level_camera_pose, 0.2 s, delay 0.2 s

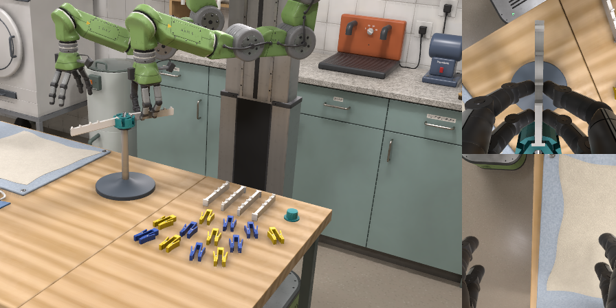R -496 577 1841, 0 100 0, -40 0 -91, 126, tips 18 -74 147, 18 74 147, -18 74 147, -18 -74 147. L -211 526 1550, 2 100 2, 54 0 -84, 6, tips 18 10 147, 18 -12 147, -18 -11 147, -18 10 147. Base. Camera 741, 2 38 92, 100 -5 0
R376644710500600500460500409126t500500500i500500500m500500500r500500500 L447631638502600502554500416006t500500500i500500500m500500500r500500500 B500500500

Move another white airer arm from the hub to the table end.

L447620637506600503554500416000t500484493i500522490m500522490r500482489
